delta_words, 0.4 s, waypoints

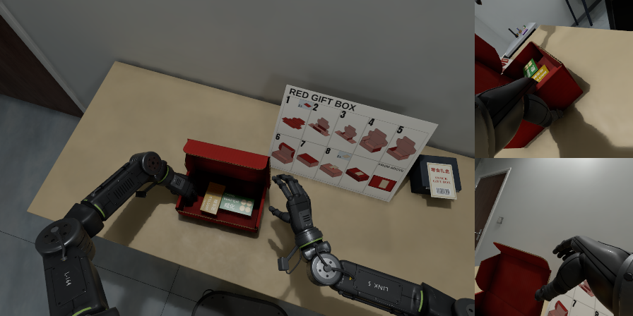R 91 760 226, -53 55 64, 9 -71 69, 72, tips 12 -4 105, 17 81 105, 3 82 105, -11 82 103, -23 82 89. L -170 1013 295, 0 100 0, -95 0 31, 3, tips 14 -32 104, 18 -48 104, 4 -48 103, -10 -48 103, -23 -48 91. Base. Camera 1027, 0 92 39, 100 0 0

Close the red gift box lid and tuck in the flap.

R right 48 down 28 away 4 tipnear 15 ccw 7 tipleft 2 close 1t501500500i500500500m500500500r500500500l500500500 L right 0 tipaway 0 close 3t503471484i499519491m500509495r499501500l500500500 B500500500
